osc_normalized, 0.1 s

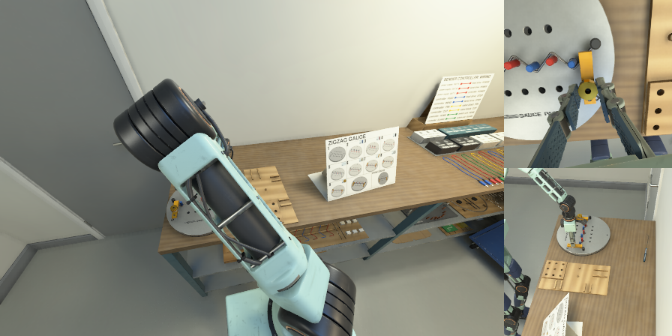R 482 136 65, 0 0 -100, 16 -99 0, 27. Base. Camera 2 119 694, 71 -15 -69, -20 -98 0

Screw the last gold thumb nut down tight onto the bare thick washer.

[0.000, 0.000, 0.000, 0.008, 0.009, -0.137, 0.43, 0.000, 0.000, 0.000]
